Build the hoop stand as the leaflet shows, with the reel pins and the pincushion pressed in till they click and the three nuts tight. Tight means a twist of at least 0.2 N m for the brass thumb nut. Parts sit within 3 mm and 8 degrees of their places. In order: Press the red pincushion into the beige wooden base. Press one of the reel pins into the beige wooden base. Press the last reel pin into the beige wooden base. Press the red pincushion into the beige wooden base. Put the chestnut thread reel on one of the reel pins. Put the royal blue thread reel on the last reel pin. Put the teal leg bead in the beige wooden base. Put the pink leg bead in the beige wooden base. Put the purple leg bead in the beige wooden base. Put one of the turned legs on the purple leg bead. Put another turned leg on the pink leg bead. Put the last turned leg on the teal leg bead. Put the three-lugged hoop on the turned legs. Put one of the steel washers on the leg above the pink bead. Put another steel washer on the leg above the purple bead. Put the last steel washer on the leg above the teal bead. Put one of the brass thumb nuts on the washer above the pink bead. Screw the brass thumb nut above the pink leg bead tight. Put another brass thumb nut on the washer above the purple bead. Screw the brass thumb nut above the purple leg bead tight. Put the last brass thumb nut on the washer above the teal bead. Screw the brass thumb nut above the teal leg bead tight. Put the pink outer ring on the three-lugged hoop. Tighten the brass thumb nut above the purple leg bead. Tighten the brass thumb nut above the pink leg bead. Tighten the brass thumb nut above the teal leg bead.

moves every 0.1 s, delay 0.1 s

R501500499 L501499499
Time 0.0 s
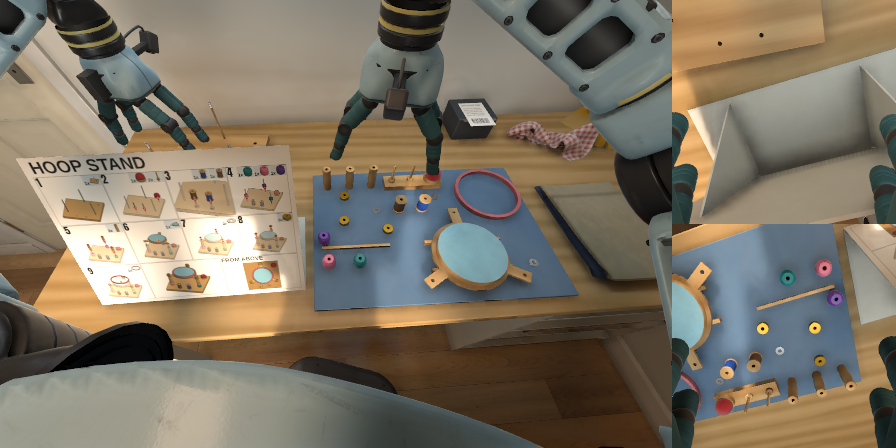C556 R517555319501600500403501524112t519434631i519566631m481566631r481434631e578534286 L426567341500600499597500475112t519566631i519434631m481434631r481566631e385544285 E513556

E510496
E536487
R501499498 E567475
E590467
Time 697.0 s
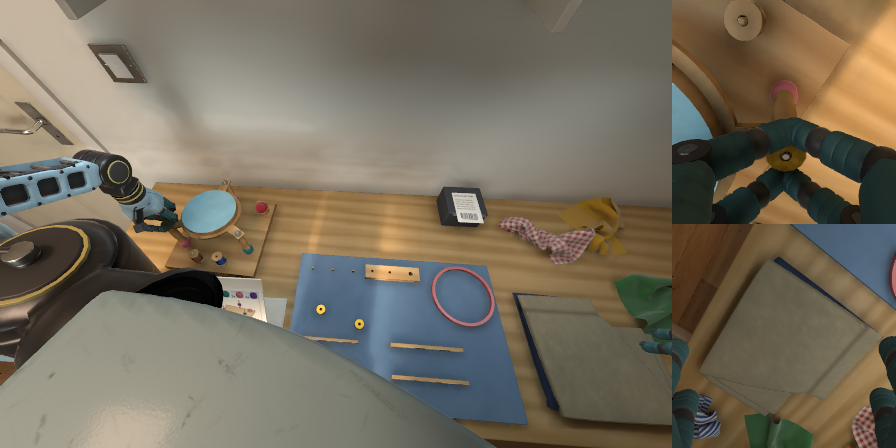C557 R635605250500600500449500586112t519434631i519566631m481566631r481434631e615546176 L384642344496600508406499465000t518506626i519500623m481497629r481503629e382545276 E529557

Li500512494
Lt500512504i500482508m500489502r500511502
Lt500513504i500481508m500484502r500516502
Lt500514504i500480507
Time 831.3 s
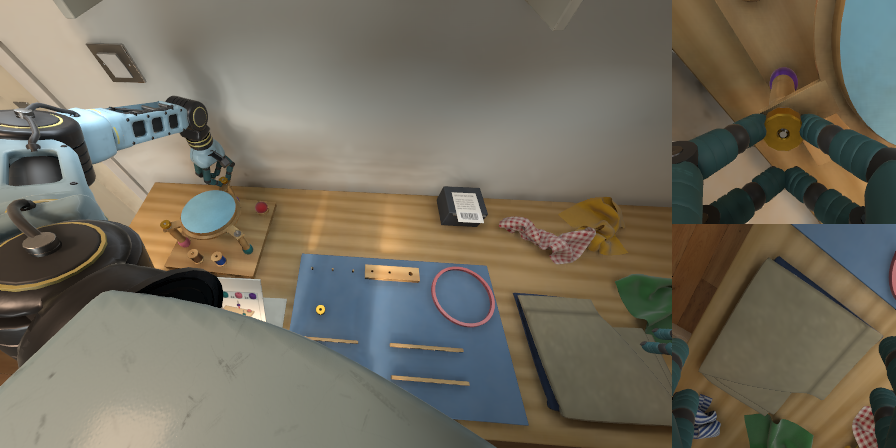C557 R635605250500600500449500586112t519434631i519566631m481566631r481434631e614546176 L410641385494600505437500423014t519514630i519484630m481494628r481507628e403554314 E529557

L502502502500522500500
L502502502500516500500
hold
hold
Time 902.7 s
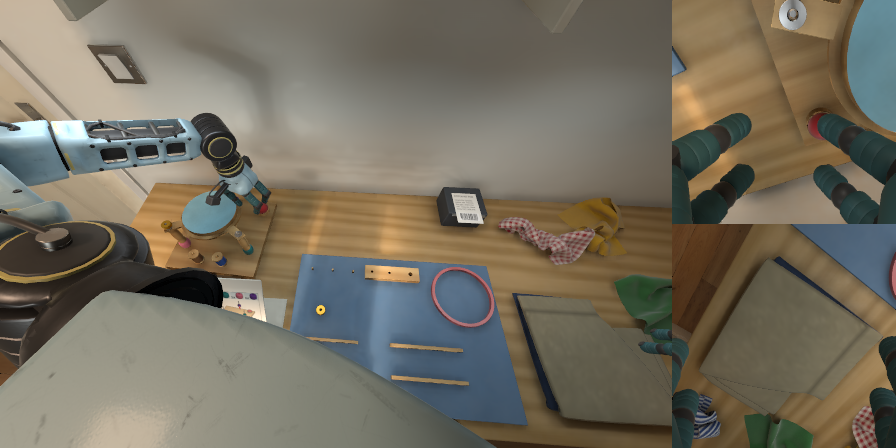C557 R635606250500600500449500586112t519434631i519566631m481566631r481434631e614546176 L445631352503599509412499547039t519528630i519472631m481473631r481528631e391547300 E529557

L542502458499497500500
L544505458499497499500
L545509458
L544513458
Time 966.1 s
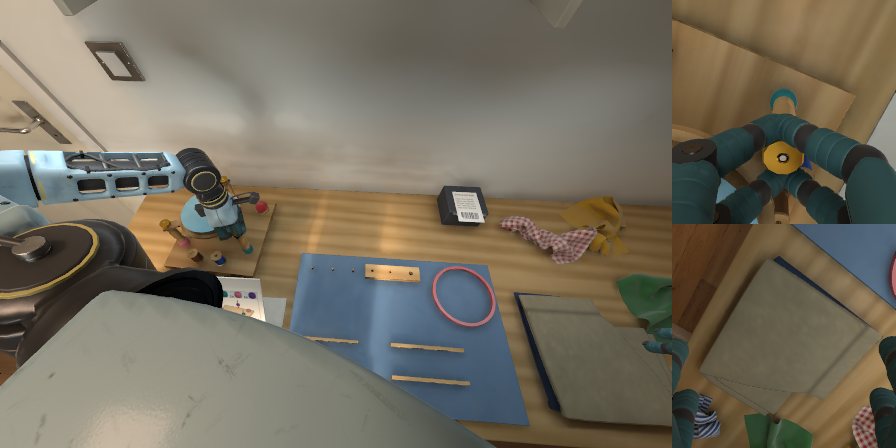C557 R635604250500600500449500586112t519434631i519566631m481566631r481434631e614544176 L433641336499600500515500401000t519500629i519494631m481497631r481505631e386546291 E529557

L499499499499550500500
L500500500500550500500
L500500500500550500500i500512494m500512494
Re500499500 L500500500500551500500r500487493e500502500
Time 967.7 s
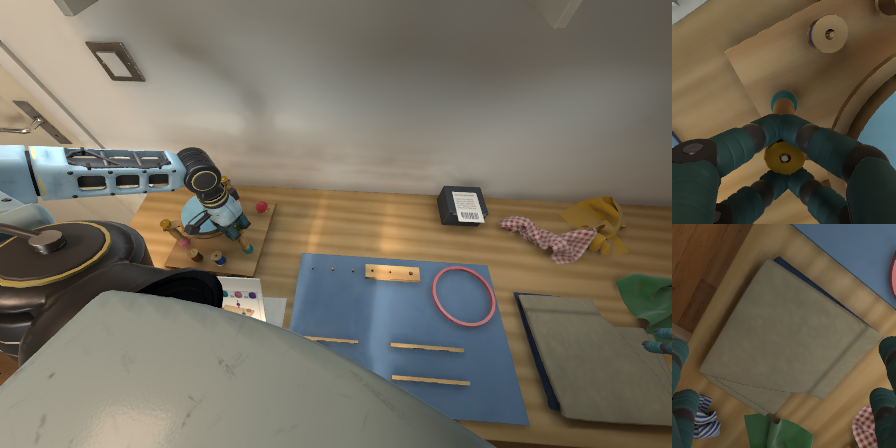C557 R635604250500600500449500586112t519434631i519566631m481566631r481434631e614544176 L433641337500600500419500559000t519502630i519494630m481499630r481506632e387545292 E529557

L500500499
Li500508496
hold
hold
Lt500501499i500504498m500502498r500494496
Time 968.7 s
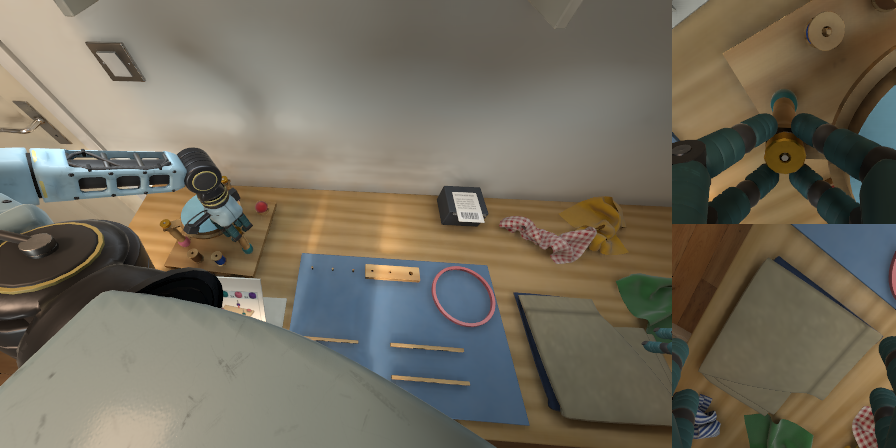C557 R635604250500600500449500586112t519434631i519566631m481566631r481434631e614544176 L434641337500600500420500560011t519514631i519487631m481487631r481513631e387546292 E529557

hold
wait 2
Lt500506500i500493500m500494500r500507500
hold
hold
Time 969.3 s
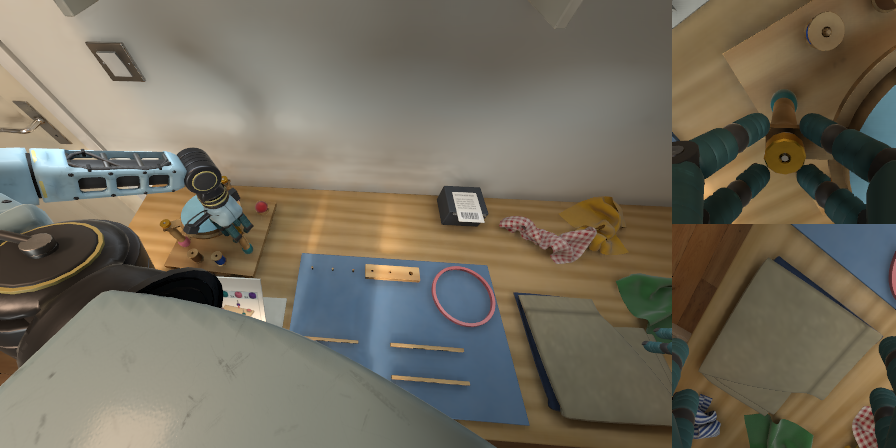C557 R635604250500600500449500586112t519434631i519566631m481566631r481434631e614544176 L434641337500600500420500560019t519518631i519482631m481482631r481517631e387546291 E529557

hold
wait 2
L500500500501499500500t500502500i500498500m500498500r500502500
L501500502502498499500
L502500504503497498500r500501500
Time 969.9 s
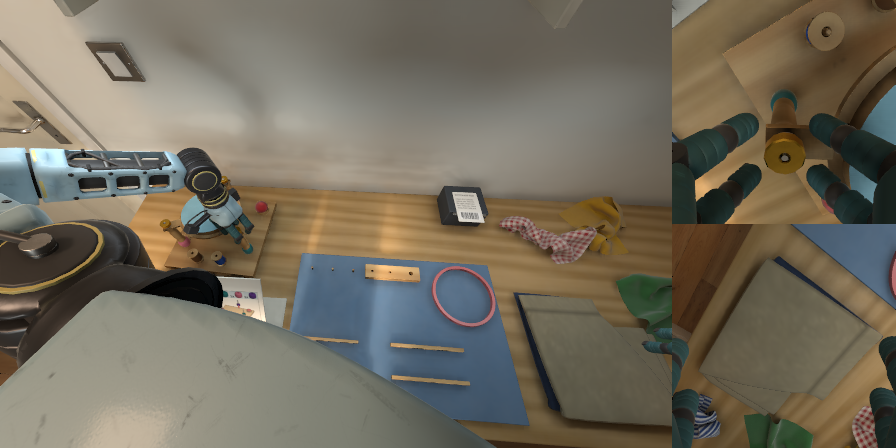C557 R635604250500600500449500586112t519434631i519566631m481566631r481434631e614544176 L434641338500600501420500560030t519523631i519477631m481477631r481523631e387546292 E529557

L503499506504495498500
L503499506504495497500
L503500506504495497500
L502500505503496498500
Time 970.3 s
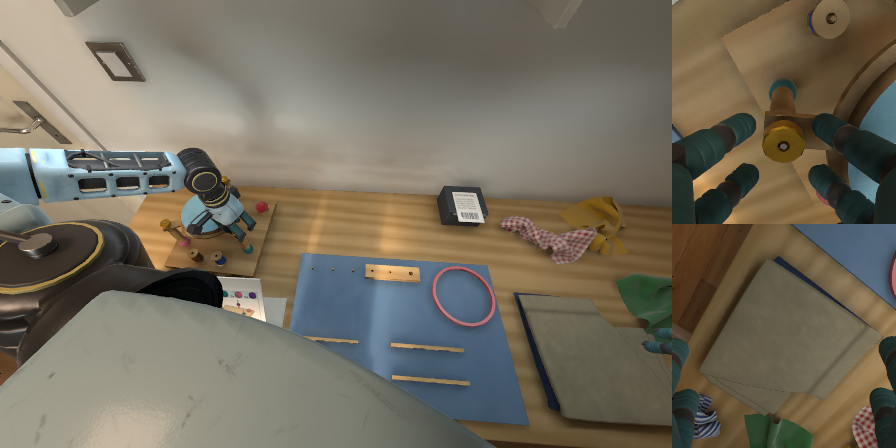C557 R635604250500600500449500586112t519434631i519566631m481566631r481434631e614544176 L435641340502600505417499556033t519525631i519475632m481476631r481524631e387546291 E529557

L502501503502496499500
L502501502
L501501500501499499500
hold
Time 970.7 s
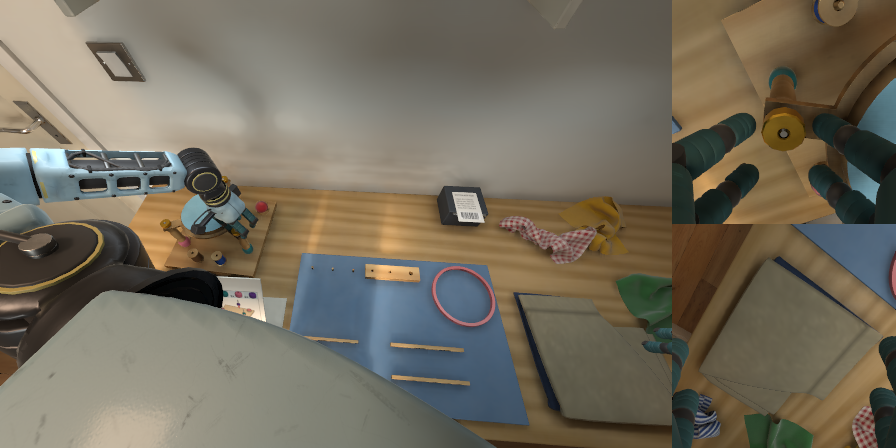C557 R635604250500600500449500586112t519434631i519566631m481566631r481434631e614544176 L436641341504600508414499552033t519525631i519475632m481476631r481524631e387546292 E529557

hold
hold
Lt500495500i500506500m500506500r500495500
hold
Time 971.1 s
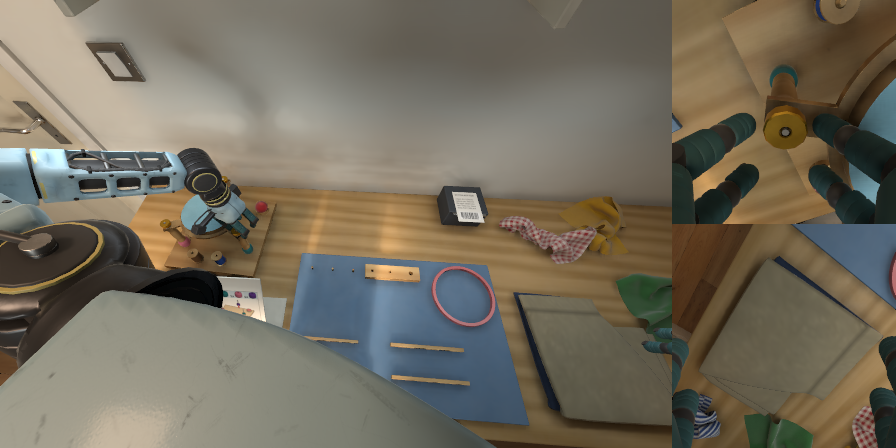C557 R635604250500600500449500586112t519434631i519566631m481566631r481434631e614544176 L436641341504600508414499552033t519525631i519475632m481476631r481524631e387546292 E529557

Li500506500m500506500r500495500
Lt500496500i500506500m500506500r500495500
Lt500496500i500506499m500506499r500495500
Lt500496500i500507499m500506500r500495500
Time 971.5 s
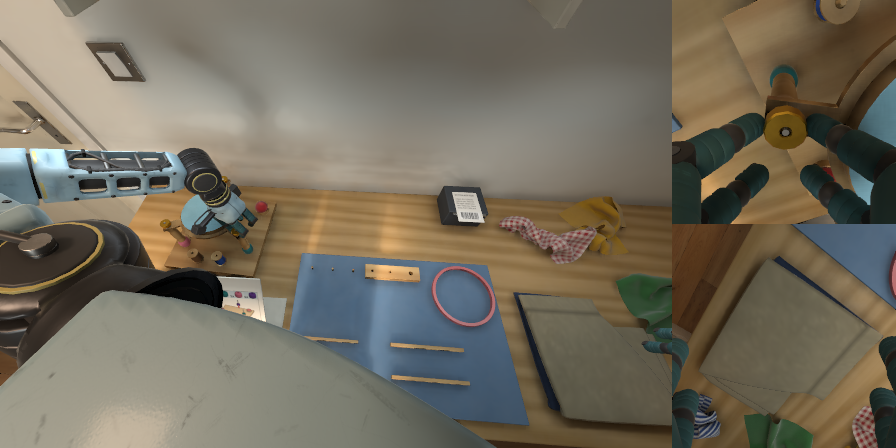C557 R635604250500600500449500586112t519434631i519566631m481566631r481434631e614544176 L436641341504600508414499552022t519519631i519482632m481483631r481518631e387546292 E529557

Lt500495500i500507499m500505500r500495500
Lm500505500r500495500
Lt500498500i500503500m500505500r500495500
L499502500t499500500i500501500m500505500r500495500
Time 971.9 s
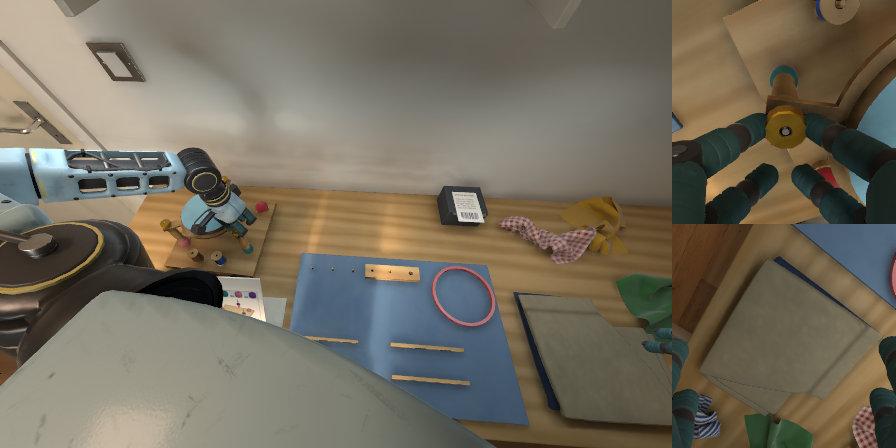C557 R635604250500600500449500586112t519434631i519566631m481566631r481434631e614544176 L436641342504600508414499552016t519517631i519485632m481489631r481512631e386546292 E529557

Lm500505500r500495500
Li500502499m500504500r500495500
Li500504499m500501500r500499500
Lt500494498i500510496m500506497r500494497
Lt500490497i500516494m500512494r500489494
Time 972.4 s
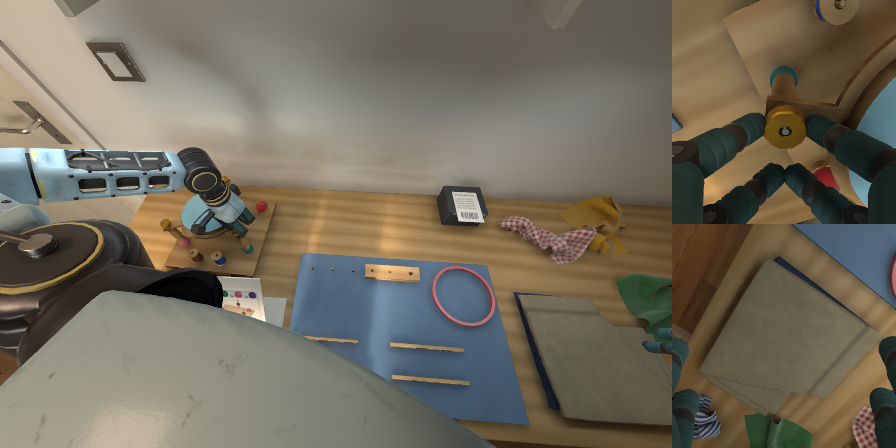C557 R635604250500600500449500586112t519434631i519566631m481566631r481434631e614544176 L436641342504600508414499552020t518519631i519482632m481493632r481508632e386546292 E529557

Lt500489496i500518493m500514492r500486493
Lr500488494
Lm500512494
hold
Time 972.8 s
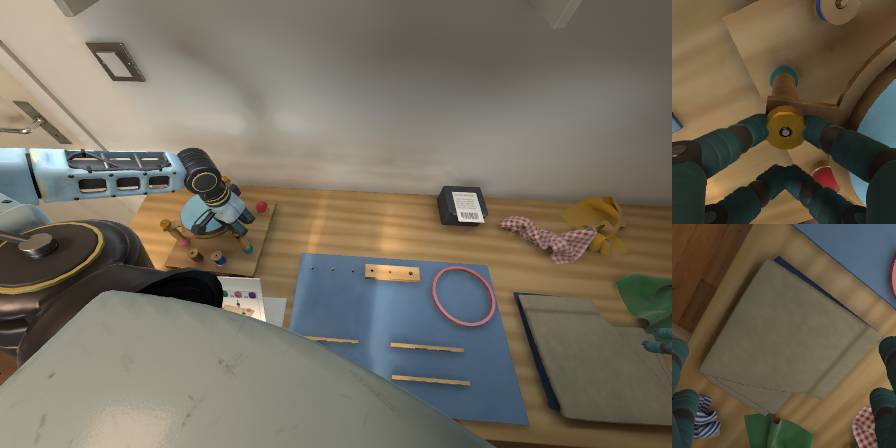C557 R635604250500600500449500586112t519434631i519566631m481566631r481434631e614544176 L436641341504600508414499552013t518516630i519486631m481496630r481505630e386546292 E529557

hold
hold
hold
L499502500
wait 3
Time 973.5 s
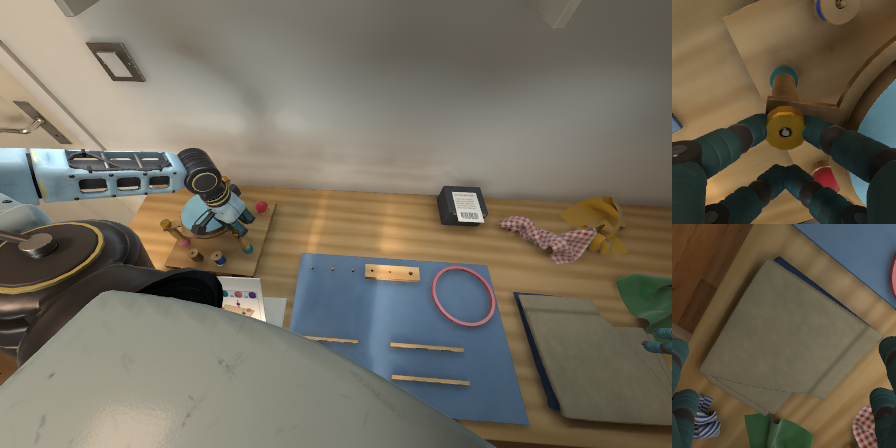C557 R635604250500600500449500586112t519434631i519566631m481566631r481434631e614544176 L436641342504600508414499552013t518516630i519486631m481497630r481506630e386546292 E529557

L500502500500508500500
L500501500500516500500
L501501499500521500500
L501501498500521500500
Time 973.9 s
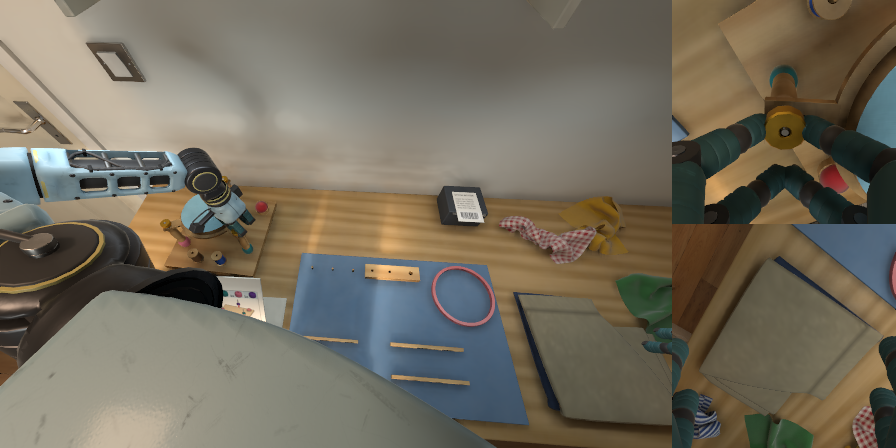C557 R635604250500600500449500586112t519434631i519566631m481566631r481434631e614544176 L436641342505600507421499561013t518515630i519486631m481497630r481505630e387546292 E529557

L500501499501514499500
L499501500501507499500
L499501500
hold
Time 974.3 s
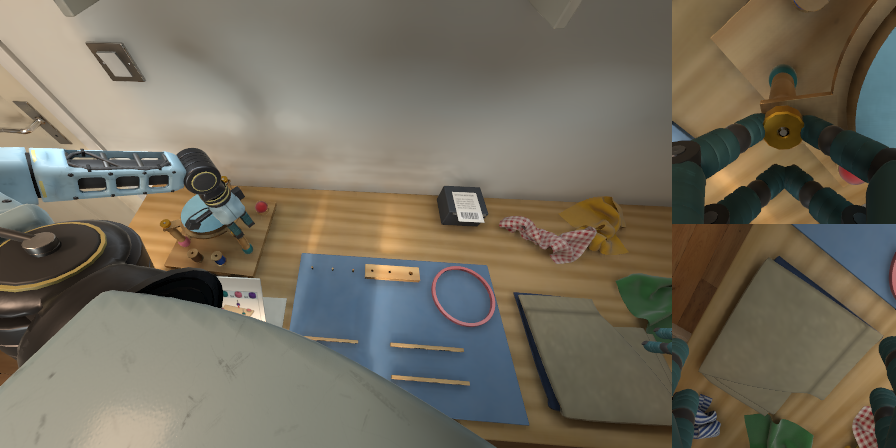C557 R635604250500600500449500586112t519434631i519566631m481566631r481434631e614544176 L437641341506600507432499573013t518514629i519485631m481496630r481505630e387546292 E529557

hold
L499501500500501500500
L500501499500508500500
L500501497500515500500
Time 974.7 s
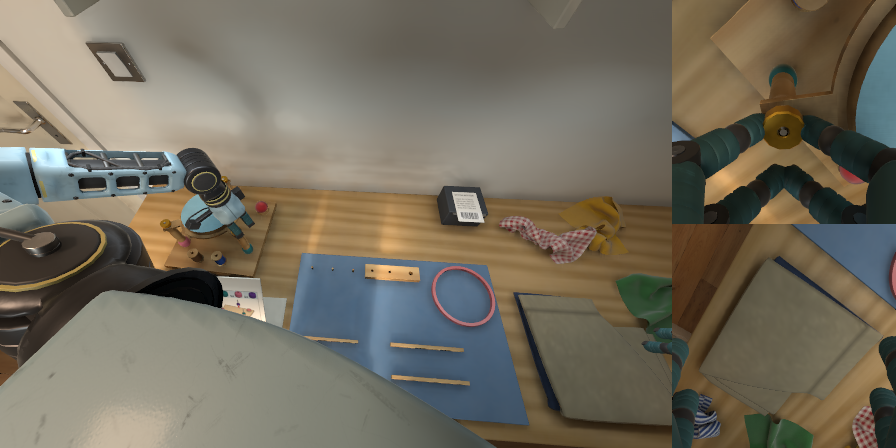C557 R635604250500600500449500586112t519434631i519566631m481566631r481434631e614544176 L437641341506600507433499574013t518515630i519485631m481496630r481505630e387546292 E529557

L500501497500520500500
L500501497500521500500
L500501498500515500500
hold
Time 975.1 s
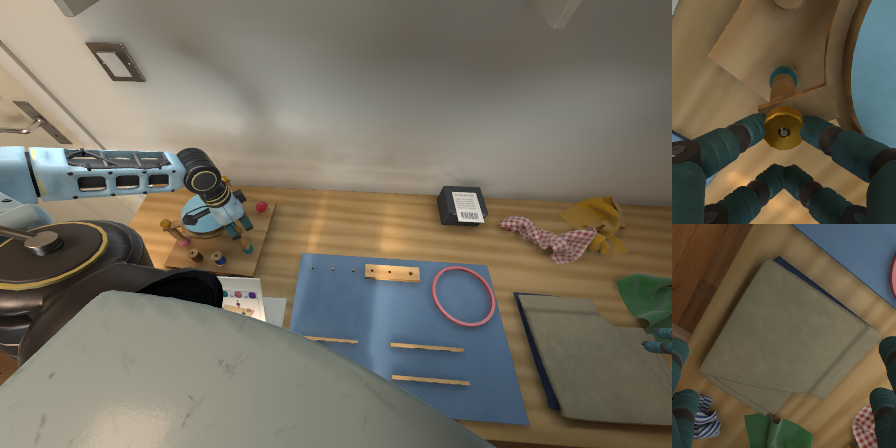C557 R635604250500600500449500586112t519434631i519566631m481566631r481434631e614544176 L437641340507600505452499588014t518515630i519485631m481496630r481505630e387545292 E529557

hold
hold
hold
L500502499500508499500
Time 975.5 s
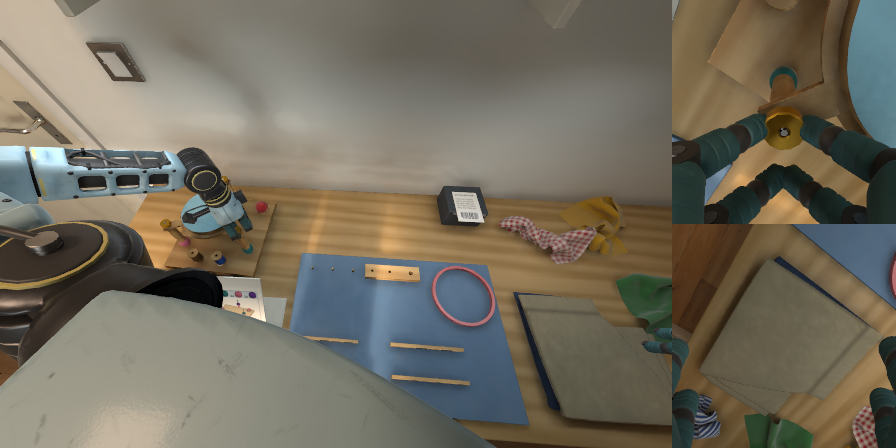C557 R635604250500600500449500586112t519434631i519566631m481566631r481434631e614544176 L437641340507600504455500589013t518515630i519485631m481496630r481505630e387545292 E529557

L500502498500515499500
L500502497500521499500
L500503497501521499500
L500503497501515500500
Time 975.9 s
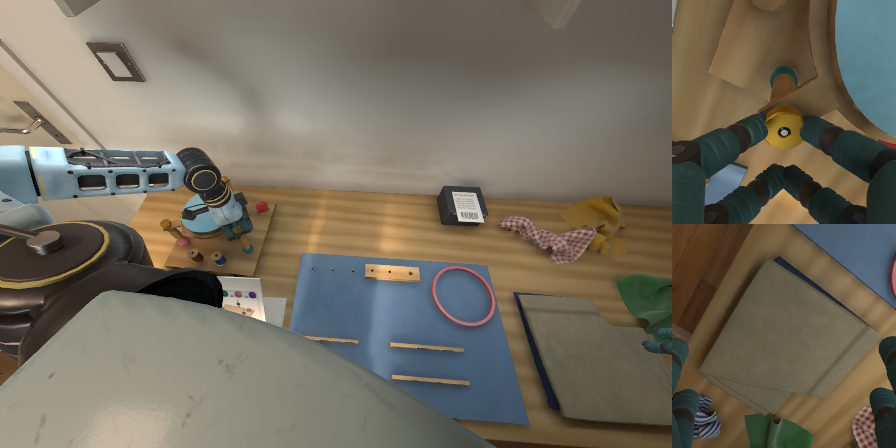C557 R635604250500600500449500586112t519434631i519566631m481566631r481434631e614544176 L438641339508600503472500596013t518515630i519485631m481496631r481505630e387545292 E529557

hold
hold
hold
hold
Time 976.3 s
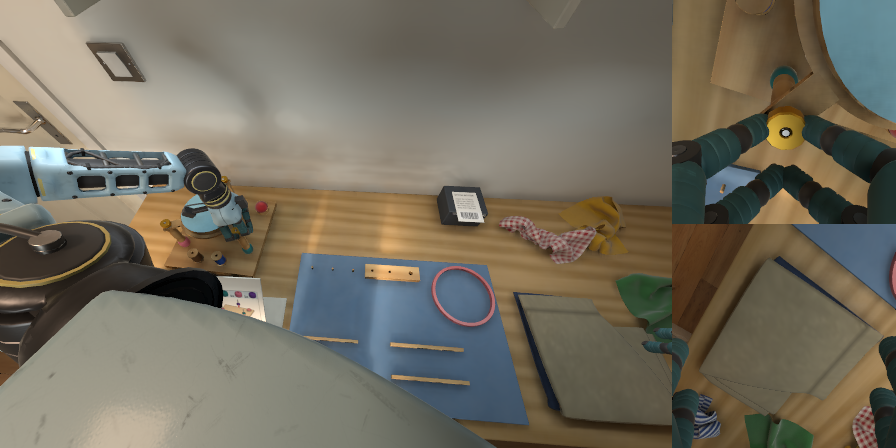C557 R635604250500600500449500586112t519434631i519566631m481566631r481434631e614544176 L438641339508600502481499598013t518516630i519486631m481496631r481504629e387545292 E529557

L499502500500508499500
L499502499500515499500
L499502498500520499500
L499502498500521499500
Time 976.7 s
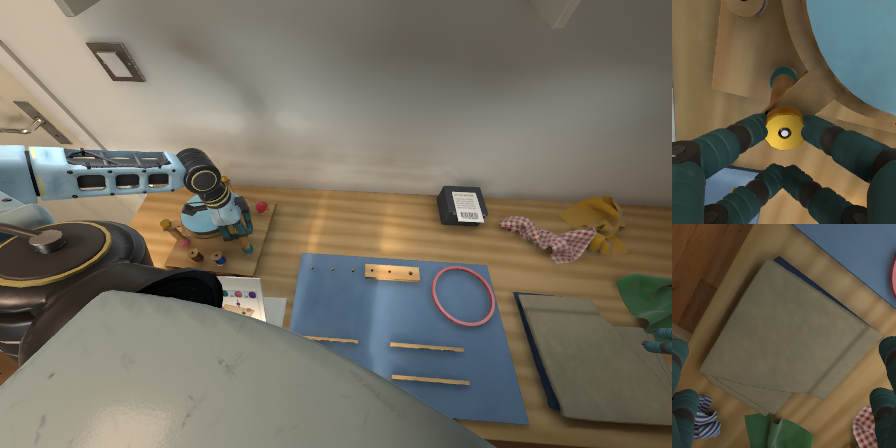C557 R635604250500600500449500586112t519434631i519566631m481566631r481434631e614544176 L438641338509600501493499600013t518515630i519486631m481496631r481504629e387545292 E529557

L499502498500515499500
hold
hold
hold
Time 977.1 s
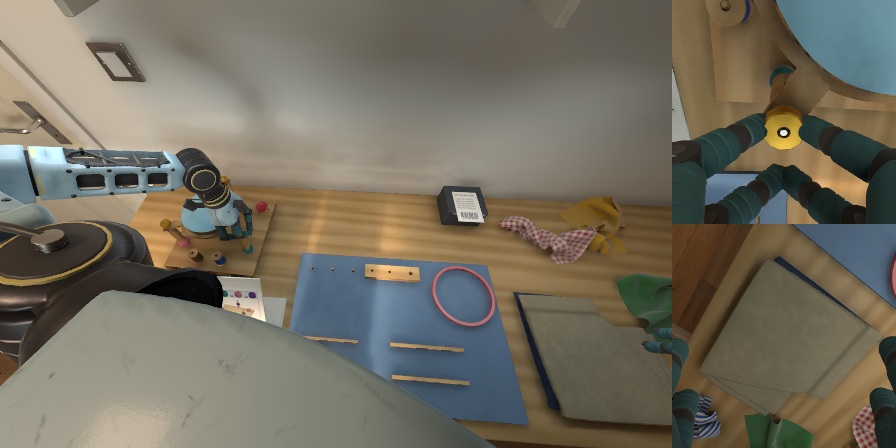C557 R635604250500600500449500586112t519434631i519566631m481566631r481434631e614544176 L438641338509600500509499600013t518515630i519485631m481496631r481504629e387545292 E529557

L499502500500501500500
L499502499500508500500
Re500499500 L500502498500515500500e500504500
L499502498500520499500
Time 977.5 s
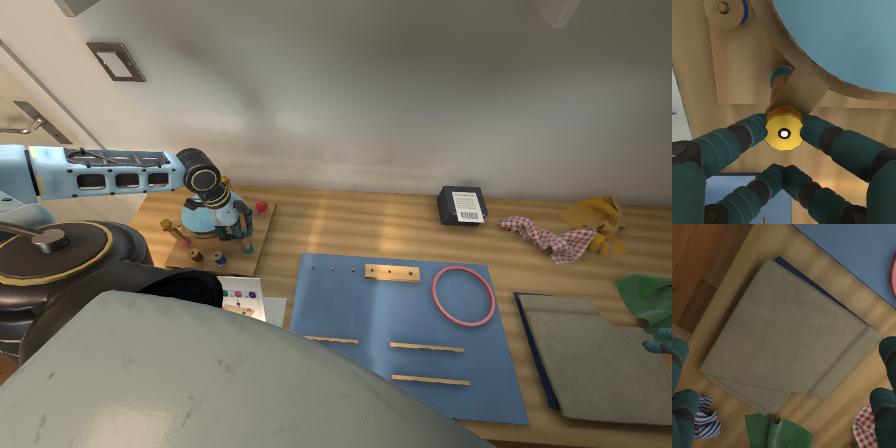C557 R635604250500600500449500586112t519434631i519566631m481566631r481434631e614544176 L438641337509600499514499599013t518515630i519486631m481495631r481504629e387545292 E529557

L499502498500521499500
L499502498500515499500
hold
hold
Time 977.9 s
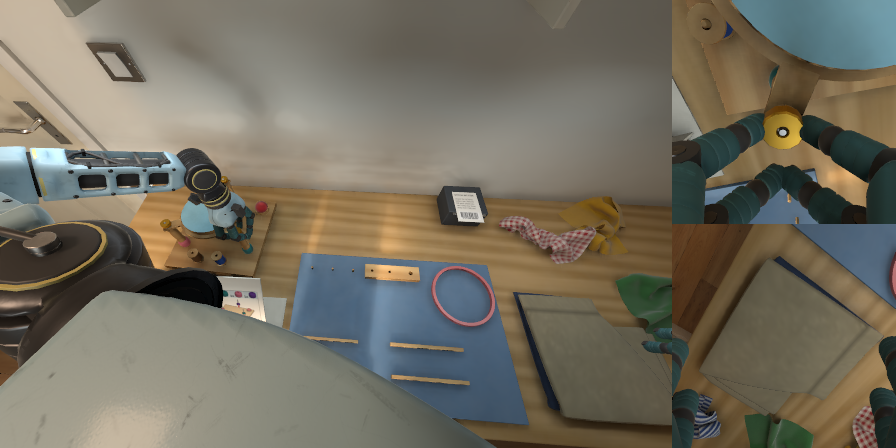C557 R635604250500600500449500586112t519434631i519566631m481566631r481434631e614544176 L438641336509600497535499594013t518514629i519485631m481495631r481504629e387546292 E529557

hold
L499501500500501500500
L499501499500507500500
L499501498500514500500
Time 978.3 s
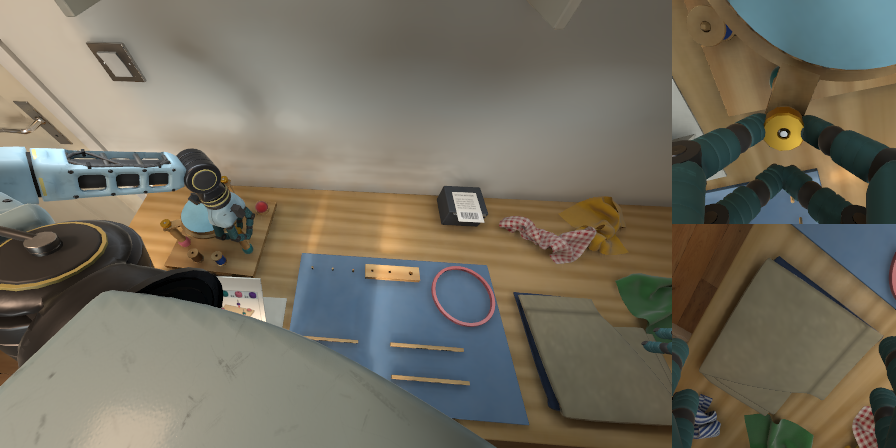C557 R635604250500600500449500586112t519434631i519566631m481566631r481434631e614544176 L438641336509600497537500593013t518515630i519485631m481496631r481504629e387545292 E529557

L499501497500519500500
L498501498500520499500
L498501498500514499500
hold
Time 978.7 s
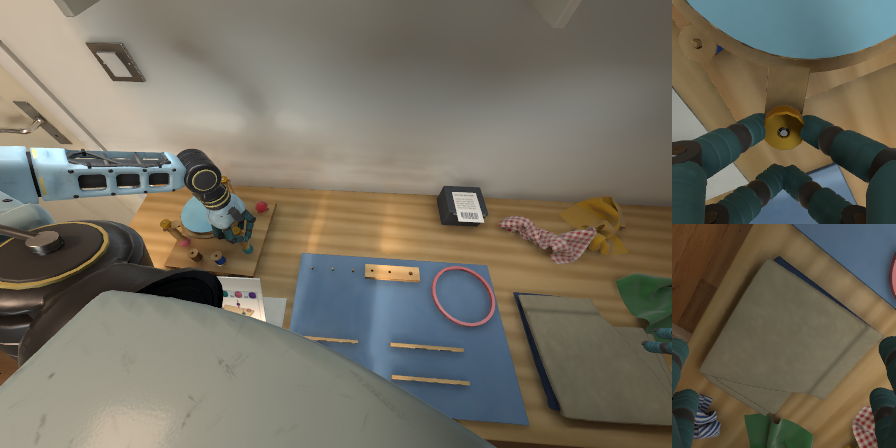C557 R635604250500600500449500586112t519434631i519566631m481566631r481434631e614544176 L438641335508600495556499583013t518515630i519485631m481496631r481504629e387545292 E529557

hold
hold
hold
Lt500497499i500508497m500505497r500496498
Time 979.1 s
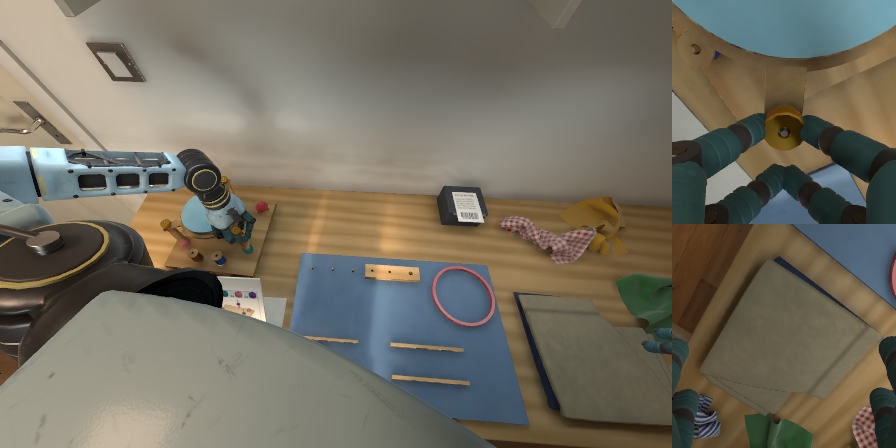C557 R635604250500600500449500586112t519434631i519566631m481566631r481434631e614544176 L438641335508600495559499581013t518515630i519486631m481496630r481504629e387545292 E529557

Lt500501500i500500501m500498500r500503500
Lt500505500i500496500m500491500r500510500
Lt500511501i500491500m500481501r500517501
Lt500509501i500491499r500516501
Lt500504501i500494499m500488500r500511501
